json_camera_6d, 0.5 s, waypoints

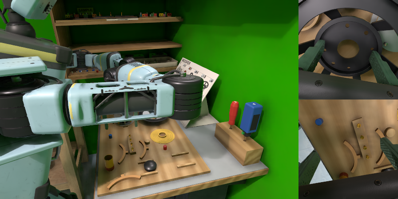R -116 105 733, 3 91 42, 99 -8 11, 110. L -106 8 1005, 3 91 42, -76 30 -58, 82. Base. Camera 505, -3 -91 -42
{"right": {"position": [-0.116, 0.105, 0.733], "rotation": [-0.129, -0.417, 0.900, 0.991, -0.078, 0.106], "gripper": 0.110}, "left": {"position": [-0.106, 0.008, 1.005], "rotation": [0.652, 0.298, -0.697, -0.758, 0.296, -0.581], "gripper": 0.082}, "base": [0.000, 0.000, 0.000]}

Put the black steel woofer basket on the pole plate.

{"right": {"position": [-0.114, 0.113, 0.712], "rotation": [-0.129, -0.411, 0.903, 0.991, -0.075, 0.108], "gripper": 0.110}, "left": {"position": [-0.134, 0.046, 0.915], "rotation": [0.677, 0.285, -0.679, -0.736, 0.297, -0.608], "gripper": 0.085}, "base": [0.000, 0.000, 0.000]}
